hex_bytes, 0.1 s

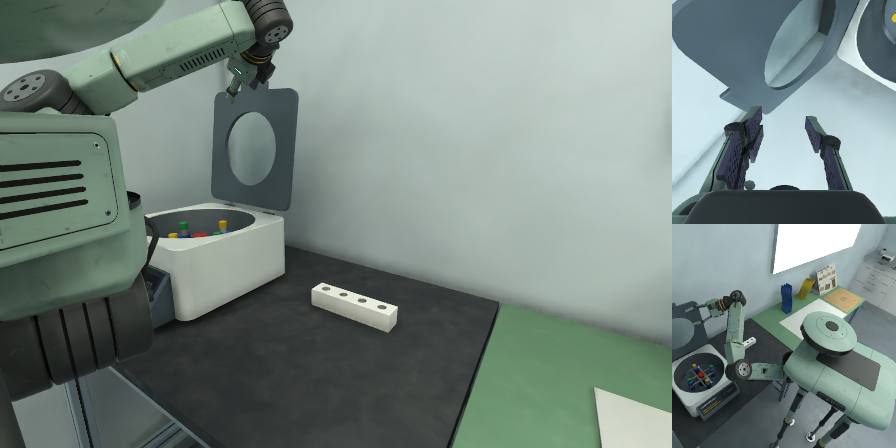R -222 -87 825, -43 38 82, -51 65 -56, 55. Base. Camera 385, 1 27 96, 100 -2 0

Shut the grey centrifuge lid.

8147797F480A7F172B8A7800800800
